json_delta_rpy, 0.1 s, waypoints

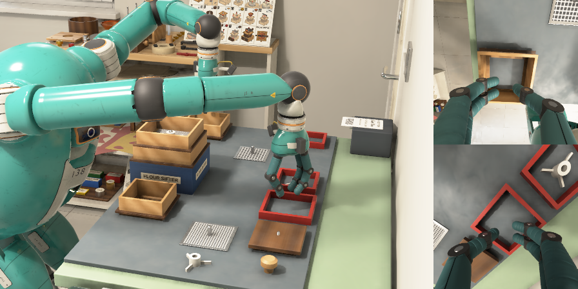R 679 -87 66, 1 0 -100, 71 71 0, 22, tips 0 -20 145, 12 19 146, -12 19 146. L 375 343 93, 0 0 -100, 0 -100 0, 22, tips 0 20 145, 12 -19 147, -12 -19 146. Base. Camera 832 -1354 688, -23 90 -38, 97 25 1

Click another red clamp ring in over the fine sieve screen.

{"right": {"position": {"x": 0.0, "y": 0.0, "z": -4.2}, "rotation": {"roll": 0.0, "pitch": -0.1, "yaw": 0.0}, "grip": 0.21, "thumb": {"thumb_x": 0.0, "thumb_y": -4.0, "thumb_z": 0.0}, "index": {"index_x": 0.0, "index_y": 4.1, "index_z": 0.0}, "middle": {"middle_x": 0.0, "middle_y": 4.0, "middle_z": 0.0}}, "left": {"position": {"x": -0.3, "y": -0.1, "z": 0.6}, "grip": 0.17, "thumb": {"thumb_x": 0.0, "thumb_y": -0.5, "thumb_z": -0.1}, "index": {"index_x": 0.0, "index_y": -0.6, "index_z": 0.1}, "middle": {"middle_x": 0.0, "middle_y": 0.2, "middle_z": -0.2}}, "base": {"forward": -0.1, "left": 0.0, "turn_left": 0.0}}
